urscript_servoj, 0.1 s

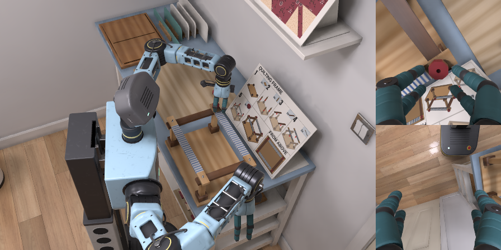R joints -12 125 35 122 129 -87 -45, 360 -250 1137, 0 0 -100, 0 100 0, 112, tips 19 -66 131, 19 66 131, -19 66 131, -19 -66 131. L joints 76 78 -69 116 91 -98 -70, 411 337 1009, 0 -1 -100, 31 95 -1, 42, tips 19 29 132, 19 -29 132, -19 -29 131, -19 29 131. Torso joints 708. Base. Camera 123 -807 2259, 8 64 -76, 99 -11 1
servoj([-0.2099, 2.1779, 0.6059, 2.1290, 2.2480, -1.5172, -0.7799]) # right
rq_move(0) # right
set_thumb([0.019, -0.066, 0.131]) # right
set_index([0.019, 0.066, 0.131]) # right
set_middle([-0.019, 0.066, 0.131]) # right
set_ring([-0.019, -0.066, 0.131]) # right
servoj([1.3316, 1.3601, -1.1987, 2.0222, 1.5920, -1.7145, -1.2267]) # left
rq_move(159) # left
set_thumb([0.019, 0.029, 0.132]) # left
set_index([0.019, -0.029, 0.132]) # left
set_middle([-0.019, -0.029, 0.131]) # left
set_ring([-0.019, 0.029, 0.131]) # left
set_torso([0.708])
set_base([0.000, 0.000, 0.0000])

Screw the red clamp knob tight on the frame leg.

servoj([1.3465, 1.3858, -1.2156, 2.0117, 1.5938, -1.7089, -0.6245]) # left
set_thumb([0.019, 0.029, 0.131]) # left
set_index([0.019, -0.030, 0.132]) # left
set_middle([-0.019, -0.028, 0.131]) # left
set_base([0.000, 0.000, 0.0001])
